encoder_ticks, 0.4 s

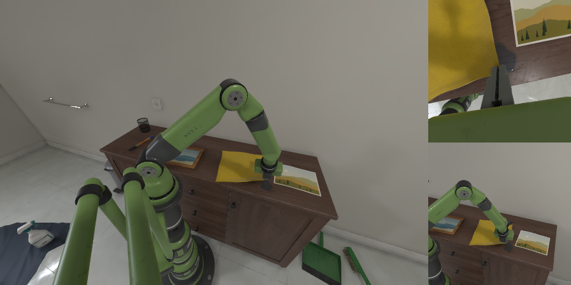R joints 16 46 102 31 27 -104, 472 -78 54, 28 17 -94, 71 -70 9, 2. Camera 38 -400 604, 35 74 -57, 90 -43 0
2234,2570,3210,2404,2356,866,2

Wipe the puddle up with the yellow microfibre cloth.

2270,2631,3116,2353,2367,869,1
